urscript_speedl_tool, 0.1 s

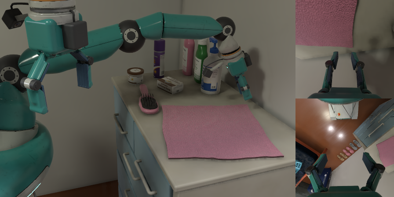R -135 209 438, 0 100 0, 46 0 89, 96. L 328 405 907, 42 91 1, -1 0 100, 38. Camera 1304, 0 43 90, 100 -1 0

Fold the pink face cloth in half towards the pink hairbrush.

speedl(in_tool([0.000, 0.000, 0.000, 0.00, 0.00, 0.00]), a=5) # right
rq_move(0) # right
speedl(in_tool([0.006, 0.020, 0.086, 0.00, 0.00, 0.00]), a=5) # left
rq_move(155) # left
